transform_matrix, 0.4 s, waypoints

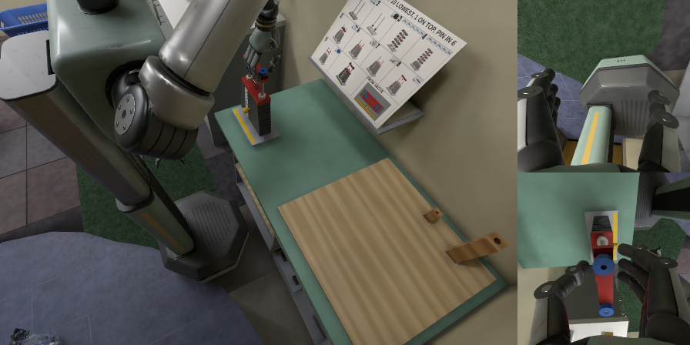R 428 90 1154, -3 0 -100, -100 -3 3, 41, tips 0 -30 145, 23 28 146, 0 28 146, -23 27 146. L -22 365 471, -17 -12 -98, 96 -25 -13, 126, tips 0 76 145, 23 -74 147, 0 -74 147, -23 -74 147. Base. Camera 95 -561 1701, 23 45 -86, 91 -42 2
right matrix: 0.029 -0.999 -0.026 0.428 -1.000 -0.029 -0.001 0.090 0.000 0.026 -1.000 1.154; gripper: 0.041; thumb: 0.000 -0.030 0.145; index: 0.023 0.028 0.146; middle: 0.000 0.028 0.146; ring: -0.023 0.027 0.146
left matrix: 0.227 0.959 -0.167 -0.022 0.961 -0.249 -0.123 0.365 -0.160 -0.133 -0.978 0.471; gripper: 0.126; thumb: 0.000 0.076 0.145; index: 0.023 -0.074 0.147; middle: 0.000 -0.074 0.147; ring: -0.023 -0.074 0.147
base: 0.000 0.000 0.000

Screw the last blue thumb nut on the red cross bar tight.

right matrix: 0.827 -0.562 -0.014 0.428 -0.562 -0.827 -0.019 0.090 -0.001 0.024 -1.000 1.154; gripper: 0.040
left matrix: 0.233 0.958 -0.168 -0.021 0.958 -0.256 -0.131 0.364 -0.168 -0.131 -0.977 0.471
base: 0.001 0.000 0.000
